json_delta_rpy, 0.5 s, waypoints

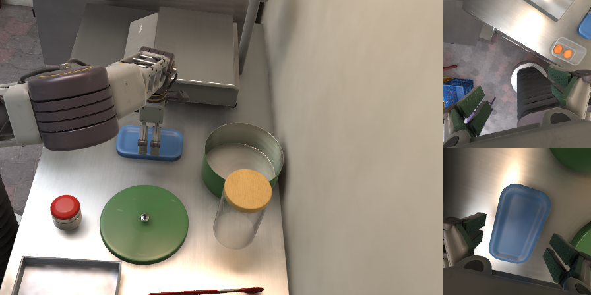R 516 -349 42, -1 0 -100, -71 -71 1, 112. L 422 74 311, -1 0 -100, 0 -100 0, 112. Camera -3 -928 966, 53 36 -77, 70 -70 15

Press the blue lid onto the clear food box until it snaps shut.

{"right": {"position": {"x": -0.4, "y": -0.3, "z": -32.5}, "rotation": {"roll": 0.1, "pitch": -0.2, "yaw": 0.0}}, "left": {"position": {"x": -0.2, "y": -0.1, "z": 0.1}, "rotation": {"roll": 0.3, "pitch": -0.3, "yaw": 0.0}}}
